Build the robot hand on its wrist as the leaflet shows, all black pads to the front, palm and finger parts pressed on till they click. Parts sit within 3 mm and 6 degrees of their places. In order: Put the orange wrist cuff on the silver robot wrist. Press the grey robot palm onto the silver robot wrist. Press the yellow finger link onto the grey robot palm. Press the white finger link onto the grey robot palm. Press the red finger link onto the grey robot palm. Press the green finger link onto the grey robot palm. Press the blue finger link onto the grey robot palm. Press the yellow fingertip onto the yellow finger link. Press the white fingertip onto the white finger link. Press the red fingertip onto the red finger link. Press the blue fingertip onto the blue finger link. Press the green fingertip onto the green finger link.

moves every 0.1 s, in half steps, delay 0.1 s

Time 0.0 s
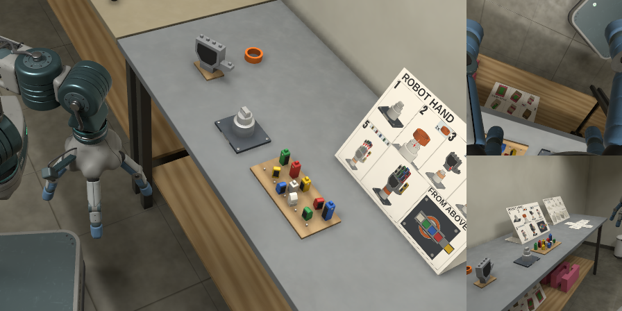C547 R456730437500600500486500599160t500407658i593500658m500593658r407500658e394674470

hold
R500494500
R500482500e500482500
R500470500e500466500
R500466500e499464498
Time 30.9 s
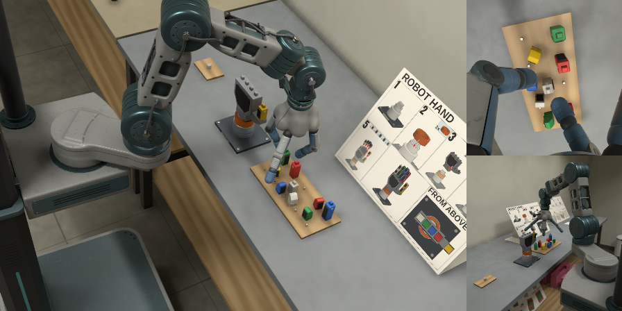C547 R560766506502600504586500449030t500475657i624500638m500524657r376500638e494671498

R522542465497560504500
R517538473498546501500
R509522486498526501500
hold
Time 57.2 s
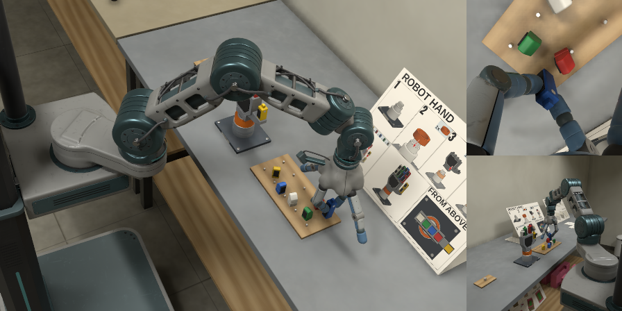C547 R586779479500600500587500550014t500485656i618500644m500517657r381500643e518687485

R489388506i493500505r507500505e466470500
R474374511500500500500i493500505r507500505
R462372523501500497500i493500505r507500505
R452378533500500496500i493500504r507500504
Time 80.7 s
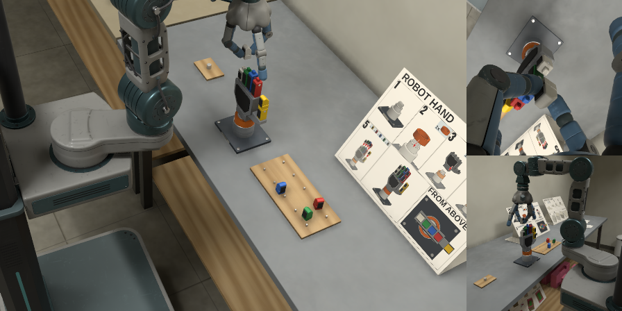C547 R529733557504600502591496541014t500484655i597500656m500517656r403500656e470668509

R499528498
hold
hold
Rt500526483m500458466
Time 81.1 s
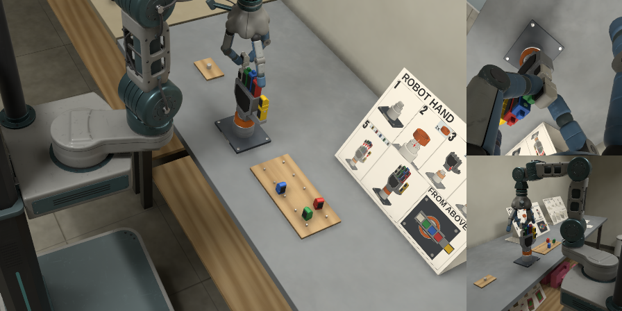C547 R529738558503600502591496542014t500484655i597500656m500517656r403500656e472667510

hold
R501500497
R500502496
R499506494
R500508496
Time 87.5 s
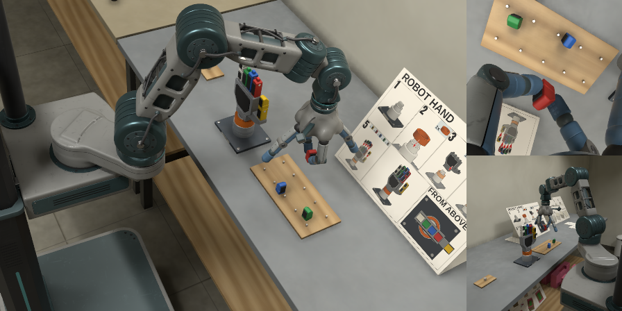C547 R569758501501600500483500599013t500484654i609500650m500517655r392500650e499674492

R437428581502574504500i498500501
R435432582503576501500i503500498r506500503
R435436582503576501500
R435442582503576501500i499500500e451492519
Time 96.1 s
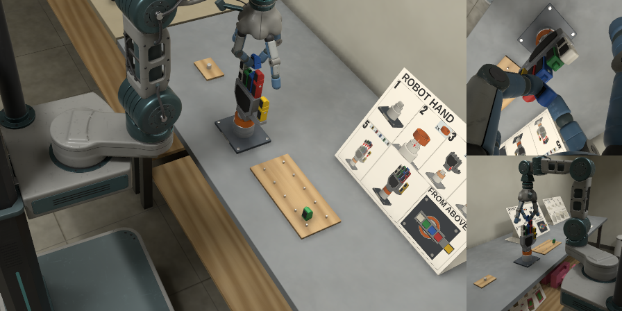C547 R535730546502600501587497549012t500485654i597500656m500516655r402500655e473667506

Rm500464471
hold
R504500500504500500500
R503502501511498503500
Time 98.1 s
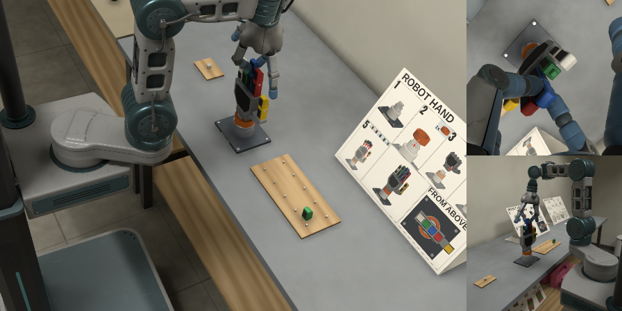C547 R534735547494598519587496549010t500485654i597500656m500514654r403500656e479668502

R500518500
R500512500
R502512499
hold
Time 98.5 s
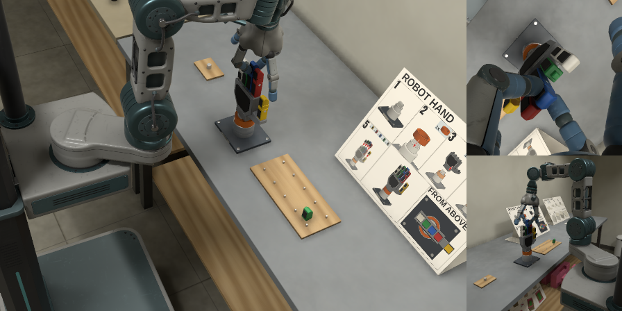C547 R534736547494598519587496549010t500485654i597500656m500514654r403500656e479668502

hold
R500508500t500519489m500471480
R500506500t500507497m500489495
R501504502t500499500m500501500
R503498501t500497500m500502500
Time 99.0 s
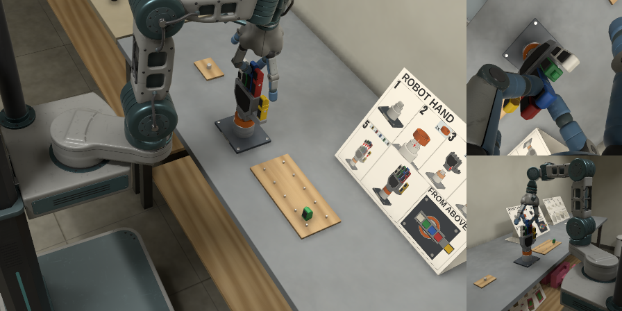C547 R534736547494598519587496549012t500485654i597500656m500516655r403500656e479668502

R505478497
R510454490
R526458455496498497500t500501499m500499499
R548484411491496496500t500501500i503500498m500501500r497500498
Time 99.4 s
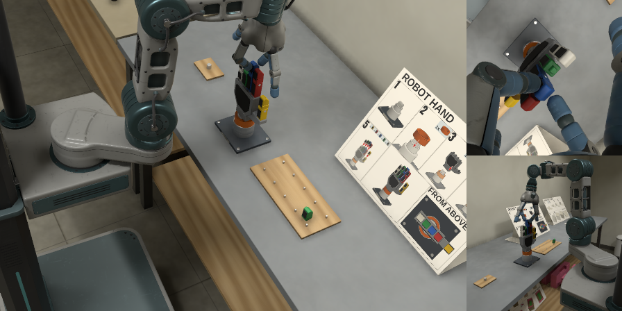C547 R536729546495598518587496550018t500481654i597500656m500518655r403500656e485668503

R559502386489496492500t500497502i515500492m500504502r485500492
R562510383488494490500t500495502i515500491m500505502r482500489
R557510390489494488500t500495502i515500491m500505502r485500491
R554510398489496488500i513500491m500504501r488500491
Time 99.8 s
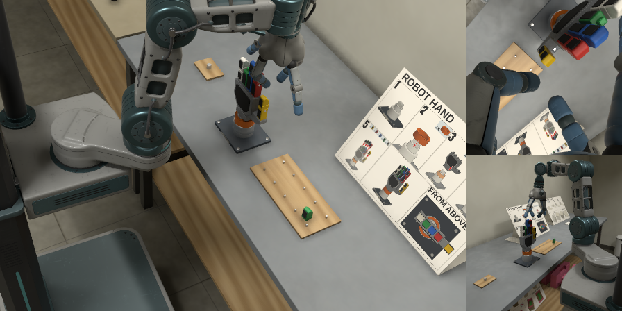C547 R547730526498599512585495553022t500479656i608500651m500521656r391500649e485669496

R554514401488496486500t500498501i512500491m500503501r491500493
R555526396487496484500i508500493r493500494
R558544387486496482500t500499501
R556570393488498486500r497500498
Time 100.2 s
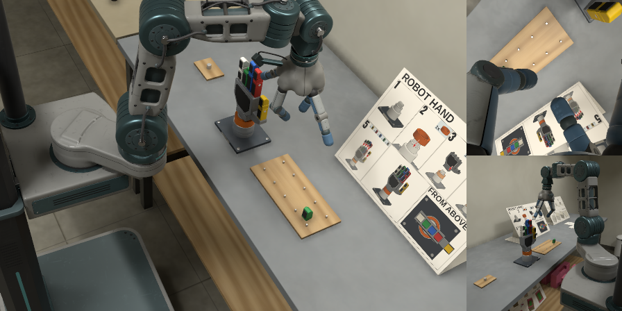C547 R559734505506600505582492556029t500476657i622500640m500524657r379500640e484669490

R550590407491498496500
R541606428494500510500i501500499
R531614443498500517500
R522612461499500514500
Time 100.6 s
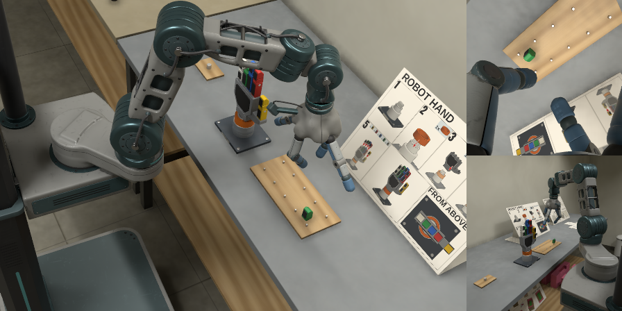C547 R569752485507600500581494558030t500475658i623500639m500525657r376500638e494672486

R513602473499500507500
R505582488
R503560496
R501530502
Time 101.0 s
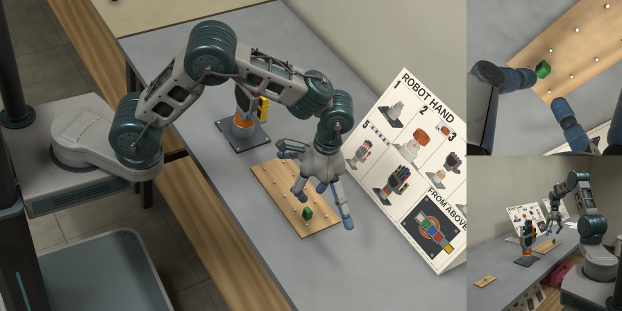C547 R572775478499600500581500558030t500475658i624500638m500525657r376500638e508679483

R499510503
hold
hold
R502502499
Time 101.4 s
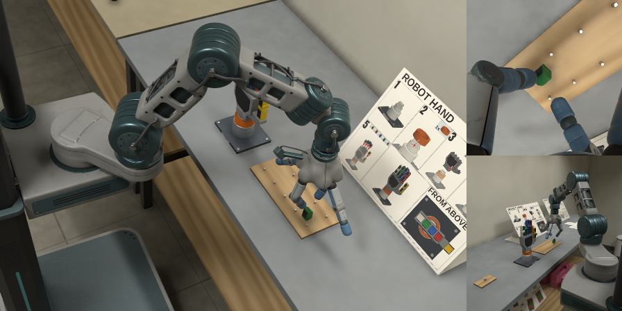C547 R572777479500600500581500558030t500475658i624500638m500525657r376500638e508679484

R501518497500502500500
R500534496500504500500
R500544496
R502544499
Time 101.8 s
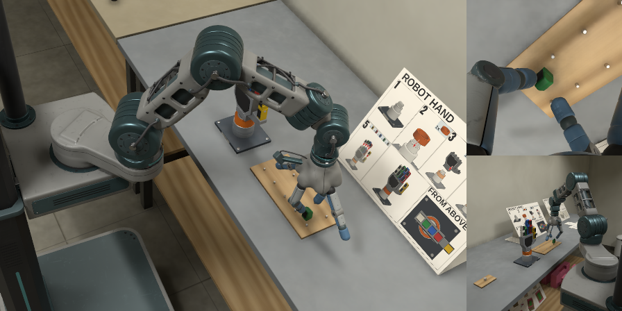C547 R573782478500600500582500557030t500475658i624500638m500525657r376500638e510681483

R500538500
R501528502
R500514500
hold
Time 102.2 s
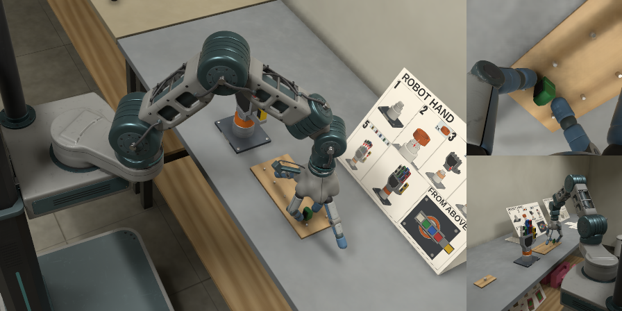C547 R573789478500600500582500557030t500475658i624500638m500525657r376500638e513684483

hold
hold
Rt500511500m500489500
R500500500t500508497i499500501m500490496r501500501
Rt500504500i500500499m500497500r501500500
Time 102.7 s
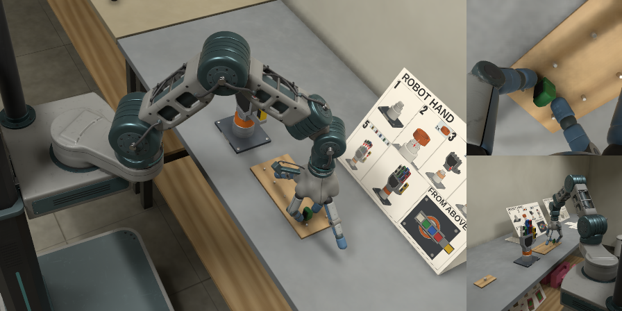C547 R573789478500600500582500557020t500481658i624500638m500520657r376500638e513684483

R502498499t500505498i499500500m500493497
R501496497t500517491i496500503m500476487r503500503
R497492499t500527483i495500504m500462473r505500504
R492474506t500529480i495500505m500458467r507500505
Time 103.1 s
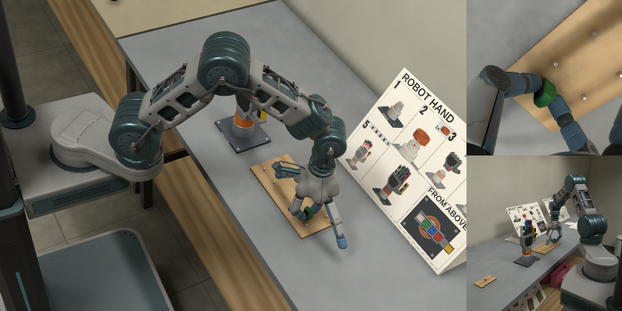C547 R573789478500600500582500557015t500484656i621500640m500518656r378500640e513683483

R482452517i493500505r507500505
R461432532500502500500t500527482i493500505r507500505
R439422544i493500505r507500505
R428416557500502500500i493500505r507500505e408454515
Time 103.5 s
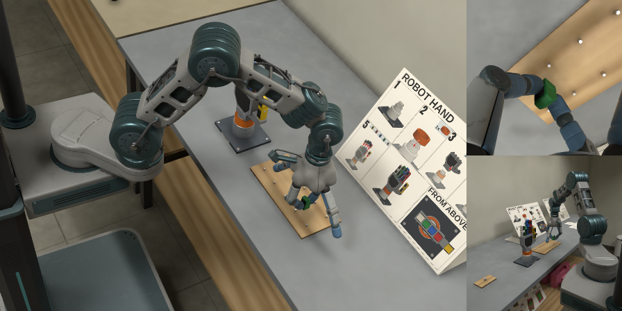C547 R569780481501600500583500556013t500485656i615500645m500517656r385500645e506678485

R425416563502504499500i493500505m500458466r507500504
R425414567i493500504r507500504
R429412574501502502500i493500504r506500504
R433410579501502502500i492500504
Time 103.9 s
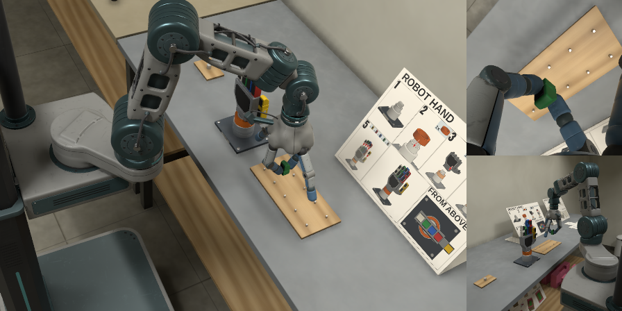C547 R551760496502600500584498554013t500485656i606500651m500517656r395500651e481668489

R436406580r505500503
R443404585502502499500i495500503r506500503
R453406594504504495500
R464408599507504492500
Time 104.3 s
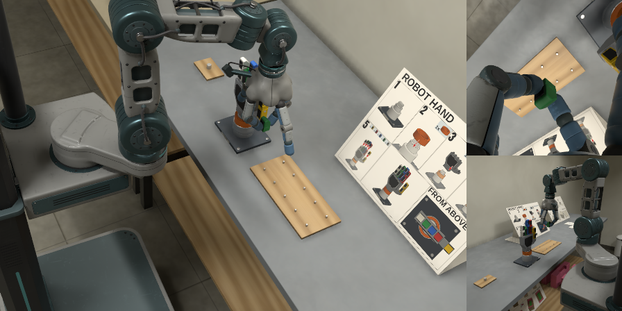C547 R540743510504600501585496553013t500485656i599500655m500517656r400500654e469668490

R473410603510502488500
R481416608510502485500
R485428608511502487500
R492456582
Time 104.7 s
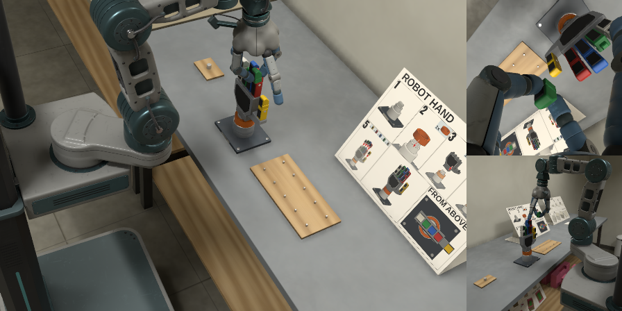C547 R533722534514599507585484550013t500485656i598500656m500517656r402500656e462669495

R498484551500500504500
R498500535494500510500
R500502534492500511500e512496573
R499502537494500510500e496496595
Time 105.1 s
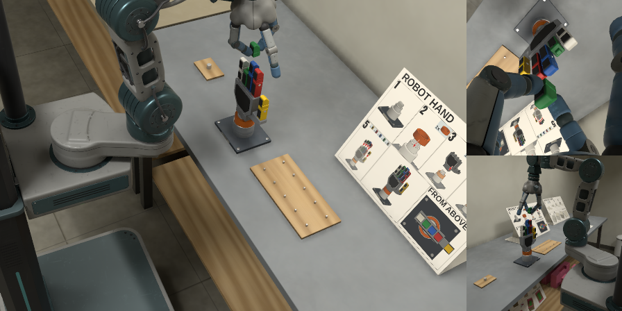C547 R533719544512599507586486550013t500485656i597500656m500517656r402500656e465668501

R497504536494500510500e488498604
R496508531492502511500e488498600
R498528522493502508500e494498557
R499566507e500498504
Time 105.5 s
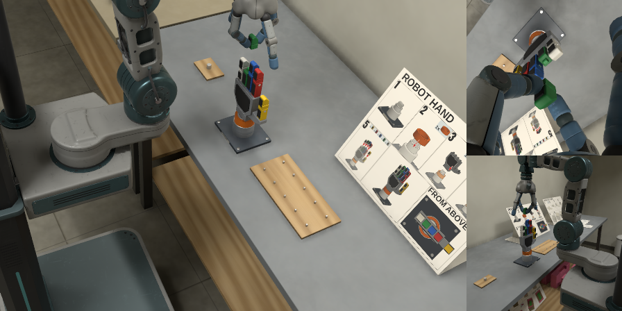C547 R532718552505600503587495550013t500485656i597500656m500517656r402500656e464668521

R501578497e499500482
R502566495e498500488
R500542500
hold
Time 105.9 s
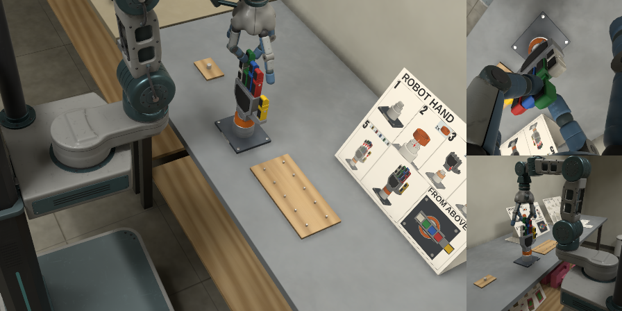C547 R531732552503600501587497549013t500485656i597500656m500517656r402500656e465668521

R501502497
hold
R500500500t500526483m500458465
hold
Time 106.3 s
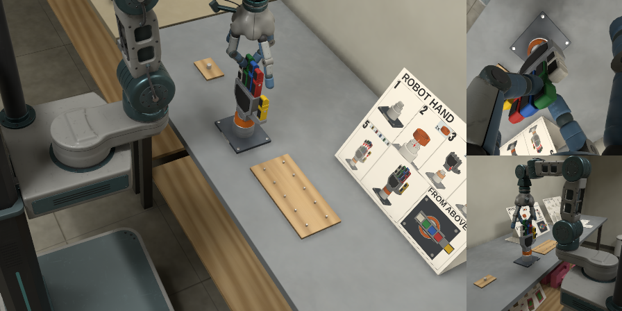C547 R532735552503600501587497549013t500485656i597500656m500517656r402500656e465668521

R502502499
R502504499
R500506500
R500508500
R500510500504500498500
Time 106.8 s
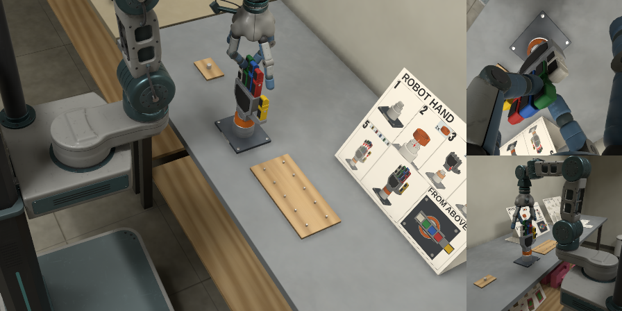C547 R532735552503600501587497549013t500485656i597500656m500517656r402500656e465668521

R500514500504500495500
R499518498
R500520500
R500516500
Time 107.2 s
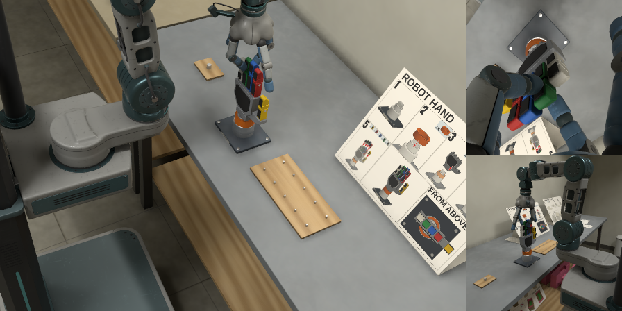C547 R532737552505600503587494549013t500485656i597500656m500517656r402500656e463668520

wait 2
R500506500t500520489m500466476
R500502500t500507497m500487494
R500500500t500499500m500501500
R500494500t500497500m500503500
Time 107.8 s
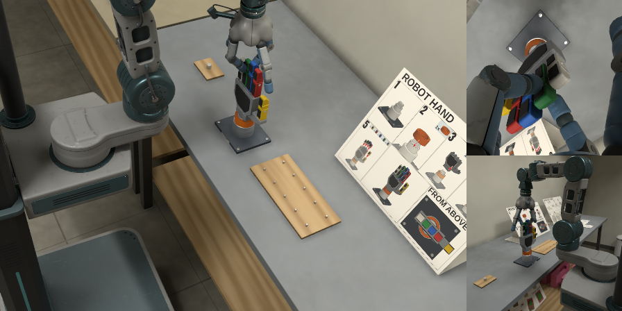C547 R532738552505600503587494549015t500484656i597500656m500518657r402500656e463668520

R497468499t500495499m500505499
R490440494501500497500t500481500i513500493m500517500r487500493
R466424479507500487500t500470501i515500491m500529500r482500489
R438426465511500478500t500465502i515500491m500536501r483500489
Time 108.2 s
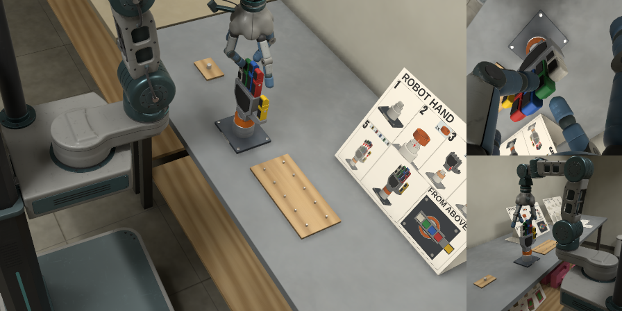C547 R530730551507600504587492549040t500470656i604500653m500529657r396500653e458669517

R409450449511500478500t500467501i513500491m500535501r485500489
R396480442507500487500t500478500i512500491r490500492
R405500446496500509500e452544424
R421508454486500528500i506500495m500505499r496500497e506512447
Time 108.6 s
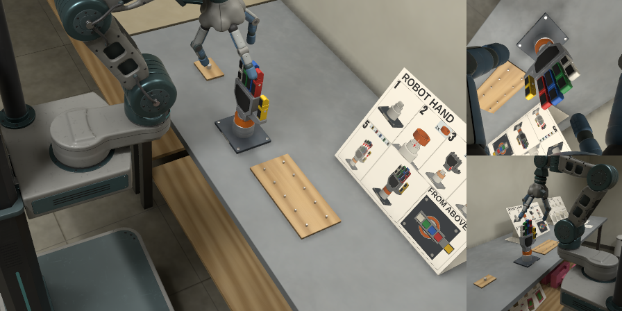C547 R512721541520597510585478548115t500432658i620500642m500567658r379500640e438680501

R440508469484500534500e524494469
R456506473486500525500e517494484
R474504485492500515500e509496495
hold
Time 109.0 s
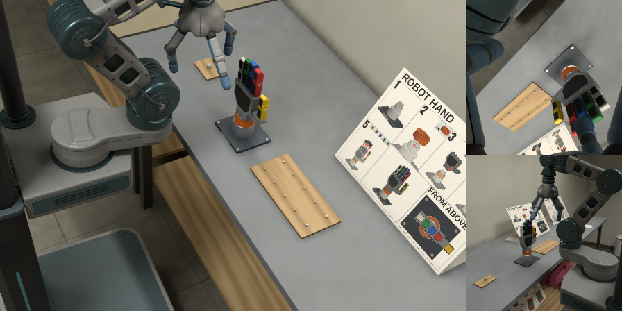C547 R500722534502600501587498549120t500431657i624500639m500569657r376500638e441679496

hold
hold
hold
hold
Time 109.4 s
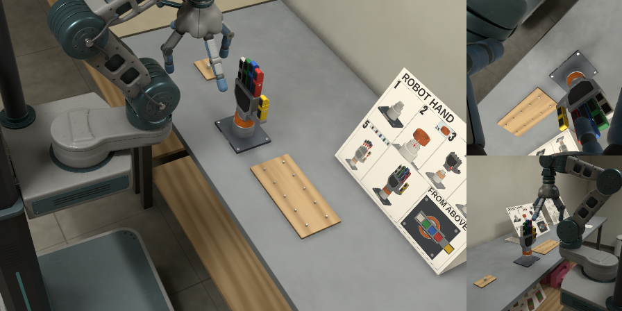C547 R499722533500600500587500549120t500431657i624500638m500570657r376500638e441679497

hold
hold
hold
hold
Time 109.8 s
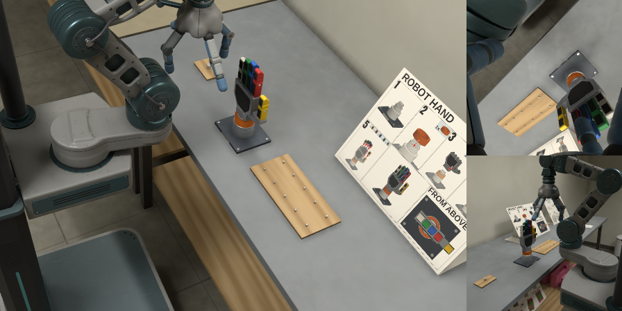C547 R499722533500600500587500549120t500431657i624500638m500570657r376500638e441679497

hold
hold
hold
hold
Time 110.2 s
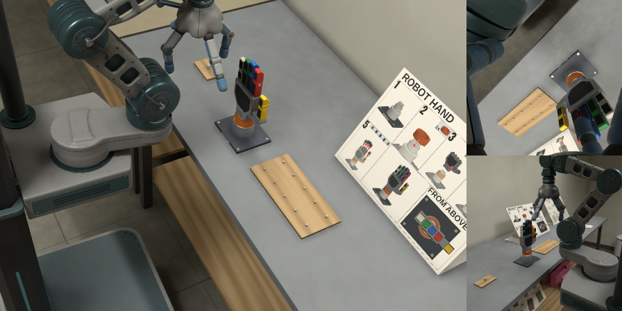C547 R499722533500600500587500549120t500431658i624500638m500570657r376500638e441679497

done
